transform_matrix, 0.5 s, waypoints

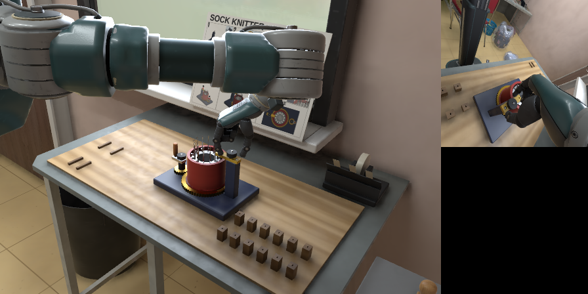R 475 -268 162, -1 1 -100, -39 92 1, 24, tips 14 20 124, 15 73 125, 7 45 71, -10 41 63, -21 40 58. Base. Camera -298 -619 636, 79 39 -48, 46 -89 4
matrix: -0.920 -0.392 -0.007 0.475 -0.392 0.920 0.007 -0.268 0.003 0.009 -1.000 0.162; gripper: 0.024; thumb: 0.014 0.020 0.124; index: 0.015 0.073 0.125; middle: 0.007 0.045 0.071; ring: -0.010 0.041 0.063; little: -0.021 0.040 0.058
base: 0.000 0.000 0.000

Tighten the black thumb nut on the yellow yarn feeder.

matrix: -0.920 -0.392 -0.006 0.450 -0.392 0.920 0.007 -0.254 0.003 0.009 -1.000 0.228; gripper: 0.032; thumb: 0.015 0.015 0.124; index: 0.015 0.079 0.125; middle: 0.006 0.044 0.073; ring: -0.010 0.041 0.066; little: -0.021 0.039 0.059
